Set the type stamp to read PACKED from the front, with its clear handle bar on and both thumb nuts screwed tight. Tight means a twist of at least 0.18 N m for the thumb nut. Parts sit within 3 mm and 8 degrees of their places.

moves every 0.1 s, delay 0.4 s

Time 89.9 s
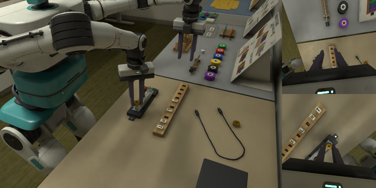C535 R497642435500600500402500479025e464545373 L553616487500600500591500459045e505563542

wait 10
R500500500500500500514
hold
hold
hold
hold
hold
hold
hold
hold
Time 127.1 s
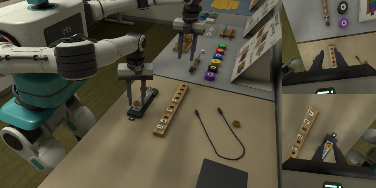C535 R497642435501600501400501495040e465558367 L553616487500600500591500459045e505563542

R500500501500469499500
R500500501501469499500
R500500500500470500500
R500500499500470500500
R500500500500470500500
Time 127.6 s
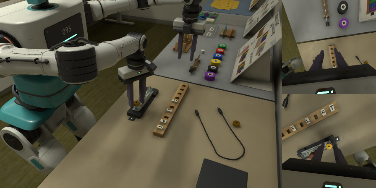C535 R497642435500600501419501441040e466560367 L553616487500600500591500459045e505563542

R500500500500470500500
R500500501500470500500
R500500500500470500500
R499500500500469500500
R499500500500469500500
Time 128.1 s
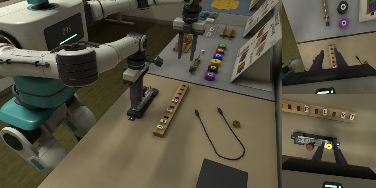C535 R497642435500600502459501409040e466562366 L553616487500600500591500459045e505563542

R500500500500470500500
R501500500500470500500
R500500500500470500500
R500500500501470500500
R500500500501470500500
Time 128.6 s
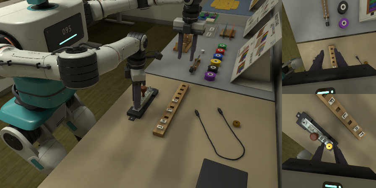C535 R497642435499600501522501403040e466563367 L553616487500600500591500459045e505563542

R500500499500470500500
R500500499500470499500
R500500500500470499500
R500500500500470500500
R500501500500469500500
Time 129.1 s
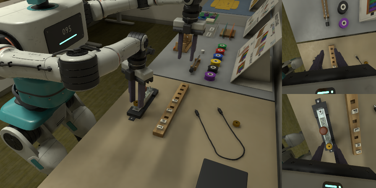C535 R497642434498600501572502430040e466564367 L553616487500600500591500459045e505563542

R500501500500476500500
R500500500500489500500
hold
hold
hold
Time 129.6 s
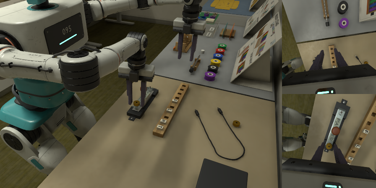C535 R497642434499600500598501481040e466565367 L553616487500600500591500459045e505563542

R501500500
hold
hold
hold
R500500500500500500497
hold
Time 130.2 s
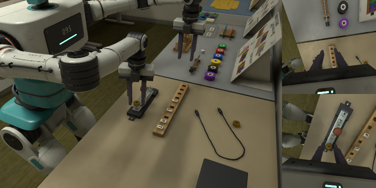C535 R497642434499600500599501486040e466565367 L553616487500600500591500459045e505563542

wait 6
R500500500500500500497
hold
R500500500500500500497
hold
R500500500500500500497
hold
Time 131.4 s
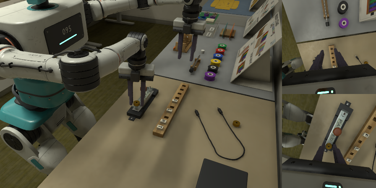C535 R497642434499600500599501486034e466565367 L553616487500600500591500459045e505563542

R500500500500500500497
hold
R500500500500500500497
hold
hold
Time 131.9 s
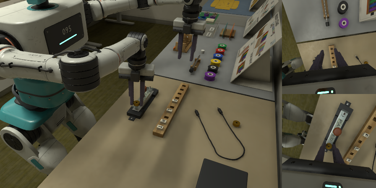C535 R497642434499600500599501486025e466565367 L553616487500600500591500459045e505563542

R500500500500500500497
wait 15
R500500500500509500500
R500500500500525500500
R500500500500536500500
R500500500500539500500
R500500500500539501500
R500500500500539501500
R500500500500539500500
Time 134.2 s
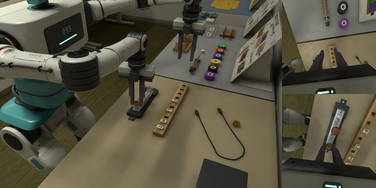C535 R497642434499600500597501475025e466565367 L553616487500600500591500459045e505563542

R500500500500539500500
R500500500500539500500
R500500500500539500500
R500500500500539500500
R500500500500539500500
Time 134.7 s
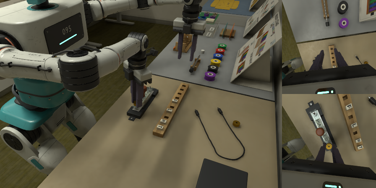C535 R497642434498600501548502412025e466565367 L553616487500600500591500459045e505563542

R500500500500539500500
R500500500500540500500
R500500500500540500500
R500500500500539500500
R500500500500539501500
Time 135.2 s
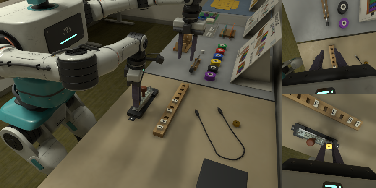C535 R497642435499600502483502401025e466564366 L553616487500600500591500459045e505563542

R500500500500539501500
R500500500500539500500
R500500500500539500500
R500500500500539500500
R500500500500530500500
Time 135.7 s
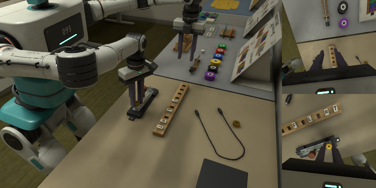C535 R497642435500600502416501445025e466562366 L553616487500600500591500459045e505563542

R500500500500514500500
hold
hold
R500500500500500500515
hold
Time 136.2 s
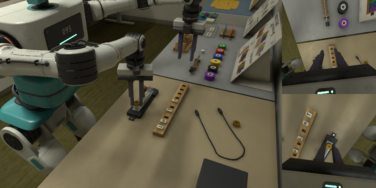C535 R497642435501600501401501511025e465561366 L553616487500600500591500459045e505563542

hold
hold
hold
hold
hold
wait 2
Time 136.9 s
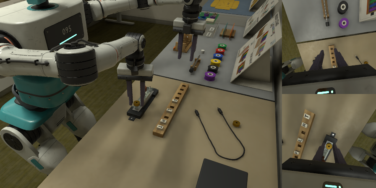C535 R497642435502600501401501515040e465561366 L553616487500600500591500459045e505563542

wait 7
R500500500500500501500
hold
R499500500499500501500
hold
hold
hold
R500500500500493500500
R500500500500481500500
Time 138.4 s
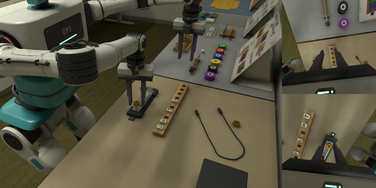C535 R497642435500600500401500515040e466561367 L553616487500600500591500459045e505563542

R501500500500472500500
R501500500500470500500
R500500500500470500500
R500500500500470500500
R500500500500469500500
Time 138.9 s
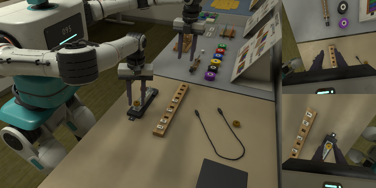C535 R497642435500600500400500501040e466561367 L553616487500600500591500459045e505563542

R500500500500469500500
R500500500500470500500
R500500500500470500500
R500500500500470500500
R500500501501470500500
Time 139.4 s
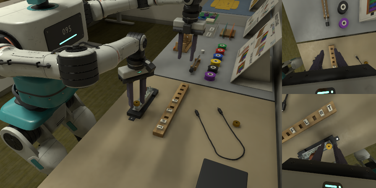C535 R497642435500600500416500446040e466563367 L553616487500600500591500459045e505563542

R500500501501470500500
R500500500500470499500
R500500500500470499500
R500500500500470500500
R500500499500469500500
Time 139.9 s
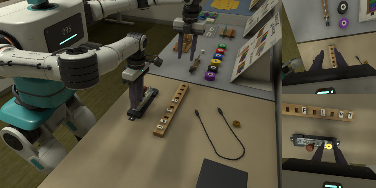C535 R497642435500600500459500409040e466564367 L553616487500600500591500459045e505563542

R500500500500469500500
R500500500500470500500
R500500500500470500500
R500500500500470500500
R500500500500470500500
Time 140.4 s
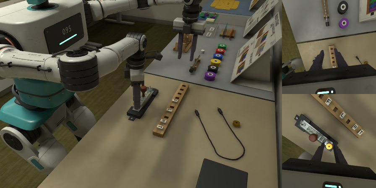C535 R497642435500600501510501401040e466565366 L553616487500600500591500459045e505563542

R500500500500470500500
R500500500500470500500
R500500500500470500500
R500500500500470500500
R500500500500469500500
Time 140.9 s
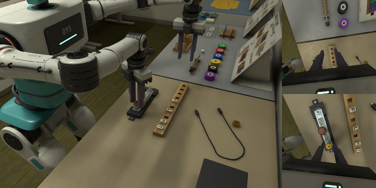C535 R497642434500600500568500427040e466566366 L553616487500600500591500459045e505563542

R500500500500476500500
R501500500500489500500
hold
R500500500
hold
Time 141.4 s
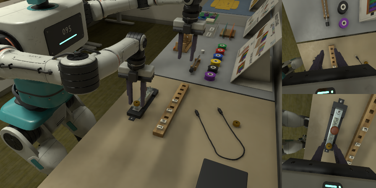C535 R497642434500600500595500470040e466566366 L553616487500600500591500459045e505563542

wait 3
R500500500500500500497
hold
hold
R500500500500500500497
hold
R500500500500500500497
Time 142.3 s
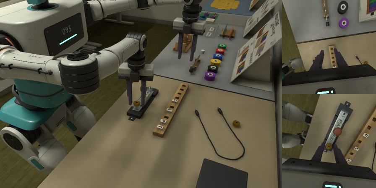C535 R497642434500600500599500486040e466567367 L553616487500600500591500459045e505563542

hold
R500500500500500500497
hold
R500500500500500500497
hold
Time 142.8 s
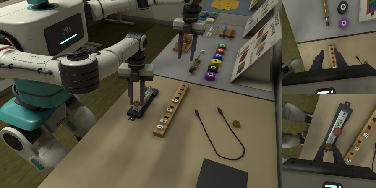C535 R497642434500600500599500486031e466567367 L553616487500600500591500459045e505563542

R500500500500500500497
hold
hold
R500500500500500500497
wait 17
R500500500500509500500
R500500500500525500500
R500500500500536500500
R500500500500539500500
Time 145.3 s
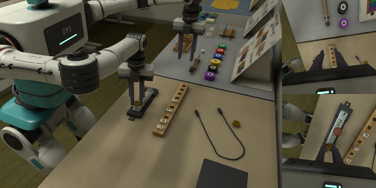C535 R497642434500600500599500486025e466567367 L553616487500600500591500459045e505563542

R500500500500539500500
R500500500500539500500
R500500500500539500500
R500500500500539500500
R500500500500539500500
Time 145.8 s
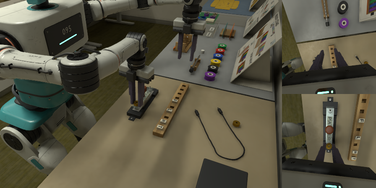C535 R497642434500600500586500448025e466566366 L553616487500600500591500459045e505563542

R500500500500539500500
R500500500500539500500
R500500500500539500500
R500500500500539500500
R500500500500539500500
